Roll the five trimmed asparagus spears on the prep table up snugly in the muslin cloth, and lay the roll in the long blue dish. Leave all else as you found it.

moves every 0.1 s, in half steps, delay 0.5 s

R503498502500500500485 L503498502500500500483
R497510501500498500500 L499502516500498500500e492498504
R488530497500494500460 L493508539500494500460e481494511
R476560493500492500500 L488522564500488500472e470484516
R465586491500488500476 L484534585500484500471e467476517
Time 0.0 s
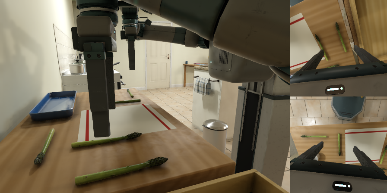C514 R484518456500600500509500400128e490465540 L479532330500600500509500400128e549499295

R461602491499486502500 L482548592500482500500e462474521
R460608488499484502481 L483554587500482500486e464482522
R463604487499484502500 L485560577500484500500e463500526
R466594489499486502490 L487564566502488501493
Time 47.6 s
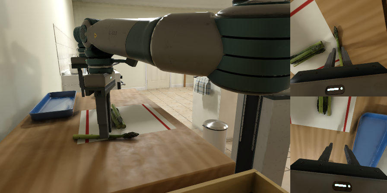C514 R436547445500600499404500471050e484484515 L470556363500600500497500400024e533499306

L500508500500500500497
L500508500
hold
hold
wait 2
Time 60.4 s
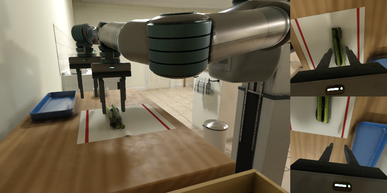C514 R437547436500600500404500471047e483483508 L470551398500600500404500471056e514497328

R507518468 L462502412e522490471
R507522476 L464504421
R507526483498500499505 L469516438
R504528491 L475530455
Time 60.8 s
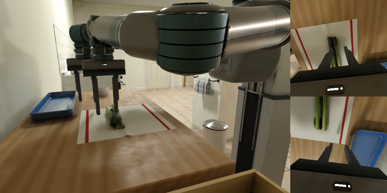C514 R438549428500600500404500471050e484484501 L465549387500600500404500471048e517495322

R503526495 L481540471
R501522498 L486538481
L492524490
L498510496
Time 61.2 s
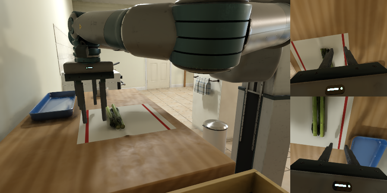C514 R439552422499600500404499471045e484485495 L459550372501600500404501471045e522493317

hold
R503498502
hold
hold
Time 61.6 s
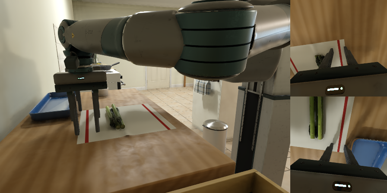C514 R439557421500600500404500471045e484488494 L455557367501600500404501471045e523496315

hold
hold
L502496504
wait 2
R502502501 L502502504
R502510501 L501508503
R502514501 L502512501
R501514503 L500512500
R501510503 L502508501
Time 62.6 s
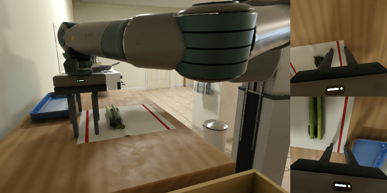C514 R439557421500600499404500471045e484489494 L455558366500600500404500471045e523496315

L502508501
R501508503
L502506501
hold
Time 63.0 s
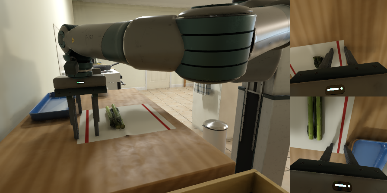C514 R439559421500600499404500471045e484489493 L455559366500600500404500471045e523497316

R501506503
R502506504500500500495 L502504501500500500496
R505504503 L503504502
R507504504499500502493 L506504502499500502495
R508504506499500502496 L508504503
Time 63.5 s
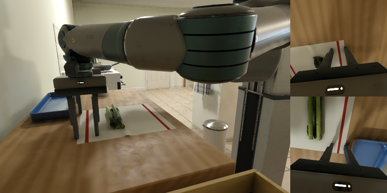C514 R439559421500600499404500471045e485490493 L455559366500600500404500471045e523497316

R508506506500500500493 L509504504498500499495
R508504506 L509504504
R509504504500500500496 L509504504500500500496
R509506504 L509504504
R509506504500500500496 L511504502500500500496
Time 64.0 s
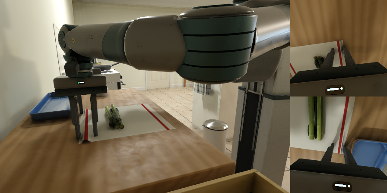C514 R439559421500600500404500471038e485490493 L455559367500600500404500471036e523497316

R509504504 L511504502
R508504506500500500496 L508504503500500500496
R510506507 L509504504
R508506506500500500495 L509504504500500500495
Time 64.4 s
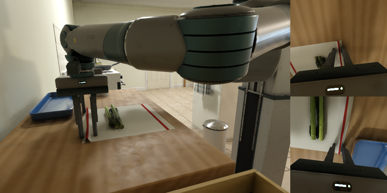C514 R440559421500600500404500471027e484490494 L456559367500600500404500471027e523497315

R510504507 L511504502
R508506506500502500497 L509504504498500499497
R508506506 L509504504
R508506506500500500497 L509504504498500499497
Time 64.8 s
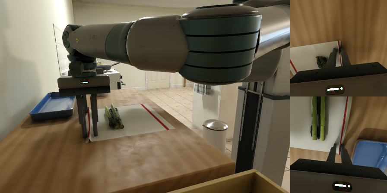C514 R441559421500600500404500471018e484490495 L457559367500600500404500471018e524498315

R511504505 L509504504500500500500
R509506504500500500497 L508504503500500500497
L508506503
R507504504 L506504502
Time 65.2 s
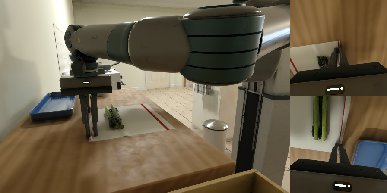C514 R442559422500600500404500471010e484490496 L458559368500600500404500471010e525498314

hold
R505506503
R503506502500500500504 L504504501500500500504
hold
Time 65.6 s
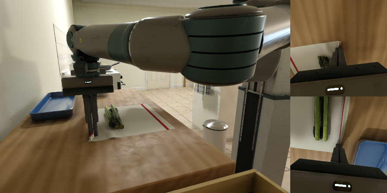C514 R443559422499600500404499471002e484490497 L459559368500600500404500471002e525498314

hold
hold
hold
hold
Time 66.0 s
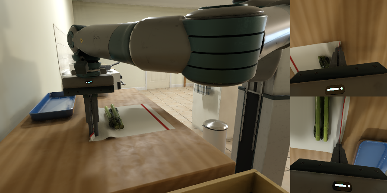C514 R444559422499600499404499471002e484490498 L460559368500600500404500471002e525498314

R503500502 L503502502
R505496503501500498500 L503498502498498499500
R507488504 L503490502
R507480504 L503482502
R509472504499500502500 L507474504499500502500
R512468503498500506500 L511468505498500506500
R514466504496500509500 L516466506497500508500
R518466505497500512500 L517464507497500512500
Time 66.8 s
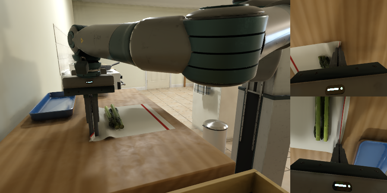C514 R444559422500600500404500471002e484490498 L460559368500600500404500471002e525498313

R522464507497500512500 L521464509496500514500
R528464509496500514500 L524466511496500514500
R533468512494500516500 L530468513494500516500
R536474514493500517500 L534474513496500517500
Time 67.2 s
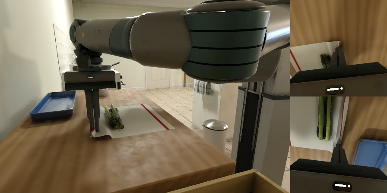C514 R445555422498600500404498471002e484488499 L461555368498600499404498471002e525496313

R539482514493500517500 L540482512495500518500
R539490514495500518500 L542490513495500518500
R538498511495500518500 L540496512495500518500
R535502512496500517500 L538500511493500517500
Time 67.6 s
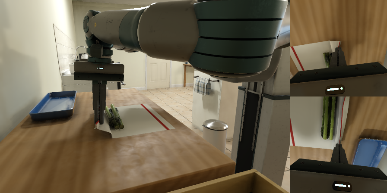C514 R449549423490599497405490471002e484485505 L464549370490599496405489471002e528494310

R533506512496500514500 L534506511494500516500
R528510512497500512500 L529510510496500514500
R522510510496500509500 L523510508498500511500
R516508506497498508500 L517508507497500508500
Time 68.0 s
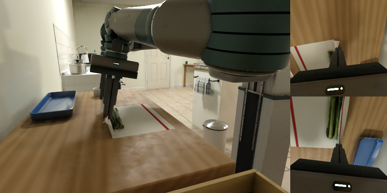C514 R455546425479598494407478472002e484483513 L470547371479598493407478471002e531494307

R509504504 L511504505
hold
R503500502499500502500
R503498502
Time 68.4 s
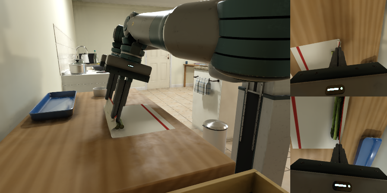C514 R460548427471595491409469473002e484484517 L476548373470595490409469472002e534495305

hold
hold
R505498503499500504500 L506498502499500504500
R509500504497500508500 L511500502497500508500
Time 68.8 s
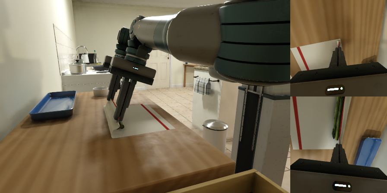C514 R461549427468594490410467472002e484485519 L477549373468594489410466472002e534496305

R513504506497500512500 L515504503497500512500
R517506507496500514500 L516506506496500514500
R517510507496500514500 L516510506496500514500
R518512505496500514500 L516512506496500514500
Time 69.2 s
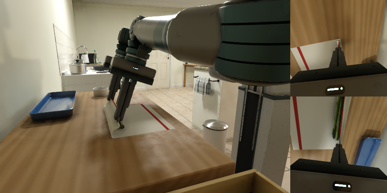C514 R461549427468594490410466472002e484486519 L477549373468594489410466472002e534496305

R516514506496500514500 L516514506496500514500
R513514506497500512500 L517514504497500512500
R509512504498500511500 L512512503496500509500
R508510503 L508508503497500508500
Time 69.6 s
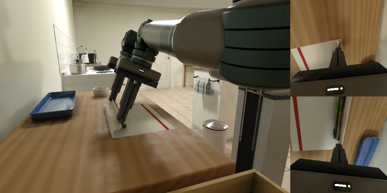C514 R463549428462592488413460473002e485487521 L479550374462592488413460473002e535497304

R505506503499500504500 L505504503
hold
hold
hold
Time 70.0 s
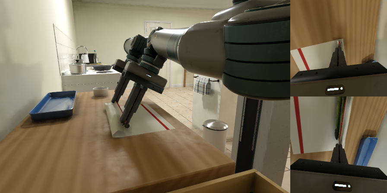C514 R465552429455588486416453474002e485489522 L481553374455588486416453474002e537500304

R503494502499500497500 L503492502501500496500
R503486502502500494500 L503486502502500494500
R505478503502502489500 L503478502502500489500
R505474503504502486500 L503474502504500486500
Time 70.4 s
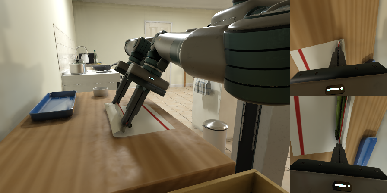C514 R466553429453587485417450474002e485491522 L482554375453587485417450474002e537502304

R508470503506500484500 L505468503504500483500
R509468504506500484500 L509466504504500483500e490468501
R512470503504500483500 L511470505504500483500
R514474504504500483500 L514472507504500486500
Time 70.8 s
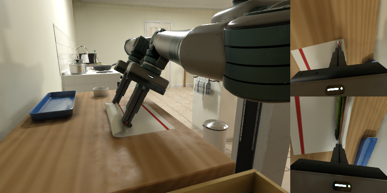C514 R466552429454588486416452474002e485490523 L482553375455588486416452474002e537501304

R517480507503500488500 L517480507503500488500
R519486508504500491500 L517486507504500491500
R519492508502500494500 L518492505502500494500
R517496507501500496500 L518494505501500496500
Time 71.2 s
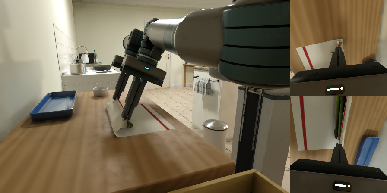C514 R467548429462592489412461473002e485486521 L483548375463592488412461473002e535497304

R516500506 L516498506
R514504504 L513502506
R511504505 L511504505
R509504504 L509504504
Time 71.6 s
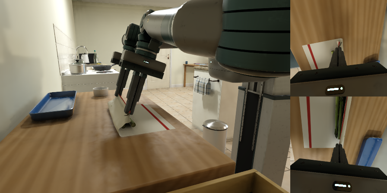C514 R469545430469595491409468472002e485483521 L485545376469595490410468472002e535494304

hold
hold
hold
R508504503499500502500 L508504506499500502500
